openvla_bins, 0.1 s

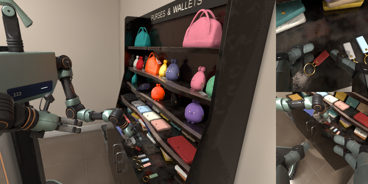R -237 124 556, 35 33 87, 93 -3 -37, 46, tips 0 -32 145, 12 31 147, -12 31 147. L 6 313 984, 56 75 35, 2 41 -91, 31, tips 0 25 146, 12 -24 147, -12 -24 147. Camera 630, 1 -96 -28

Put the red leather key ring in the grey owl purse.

128 128 128 128 128 128 93 128 128 128 128 128 128 128 128 128 128 128 128 135 143 140 90 128 135 128 128 121 128 128 122 128
